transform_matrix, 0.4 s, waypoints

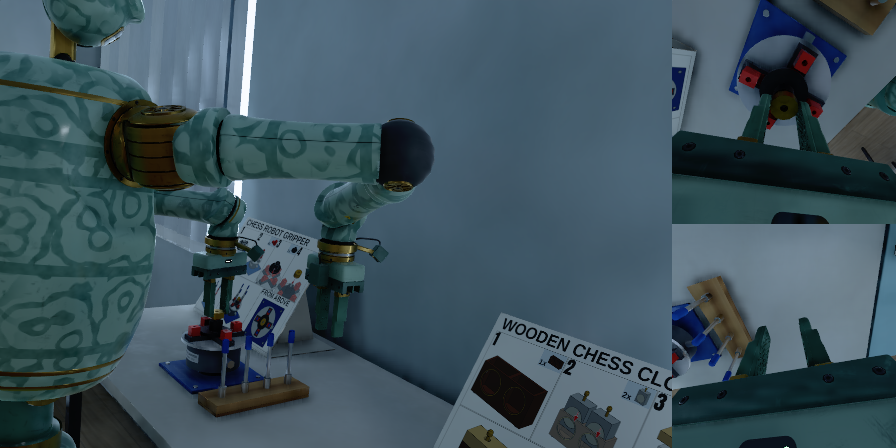R 376 -321 190, 0 0 -100, -34 -94 0, 36. L 427 -10 141, 0 0 -100, -100 8 0, 31. Base. Camera -598 -941 528, 83 54 -13, 55 -83 10
right matrix: 0.942 -0.335 -0.005 0.376 -0.335 -0.942 -0.001 -0.321 -0.004 0.002 -1.000 0.190; gripper: 0.036
left matrix: -0.081 -0.997 -0.002 0.427 -0.997 0.081 -0.003 -0.010 0.003 0.002 -1.000 0.141; gripper: 0.031
base: 0.000 0.000 0.000

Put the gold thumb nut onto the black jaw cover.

left matrix: 0.407 -0.913 -0.002 0.427 -0.913 -0.407 -0.004 -0.008 0.003 0.003 -1.000 0.141; gripper: 0.046
